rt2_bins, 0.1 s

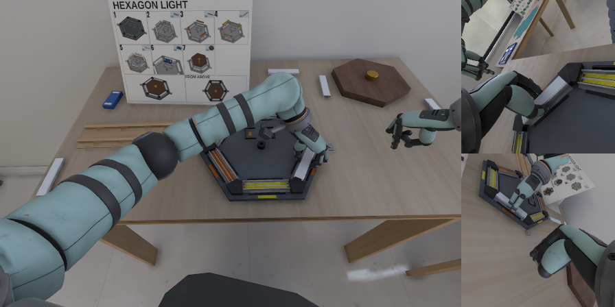R 515 -277 99, 0 -1 -100, 53 85 -1, 0, tips 18 37 67, 15 38 104, 5 37 62. L 484 -96 29, 2 -2 -100, 30 96 -1, 19, tips 12 -25 104, 18 -55 105, 3 -56 104. Base. Head 12 46. Camera 144 15 494, 57 15 -81, 21 -98 -3

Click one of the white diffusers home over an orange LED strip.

0 128 128 128 128 128 128 255 128 128 128 128 128 128 128 128 128 128 128 129 128 128 128 200 127 136 130 128 123 129 128 125 128 128 128 128 128 128
